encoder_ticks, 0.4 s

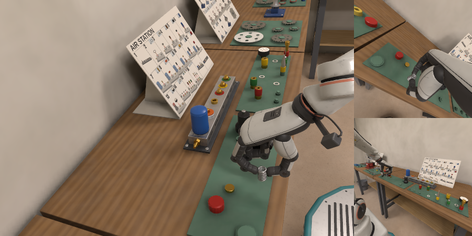R joints -45 -10 119 -49 56 48, 459 291 50, 0 0 -100, 100 1 0, 6, tips 24 46 154, 26 83 157, 9 64 89, -14 61 80, -31 59 72. Torso joints 249. Base. Camera 396 801 598, 38 -72 -58, -92 -37 -13
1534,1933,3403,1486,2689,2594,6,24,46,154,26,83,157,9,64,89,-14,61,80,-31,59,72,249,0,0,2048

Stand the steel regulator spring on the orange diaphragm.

1646,1928,3360,1565,2674,2440,0,25,54,151,27,74,153,9,64,89,-14,62,79,-30,59,72,249,0,0,2048
